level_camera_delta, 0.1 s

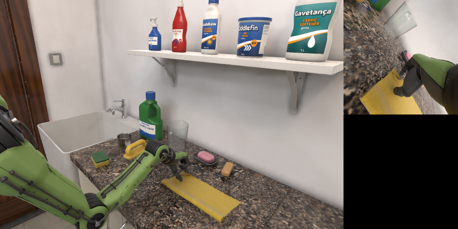R 62 539 759, 39 92 -1, 42 -17 89, 26, tips 15 19 124, 15 75 125, 6 44 75, -10 40 66. Camera 564, 1 33 94, 100 -2 0

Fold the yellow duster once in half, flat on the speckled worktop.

R501500500500500499502t500498500i500501500m500500500r500500500
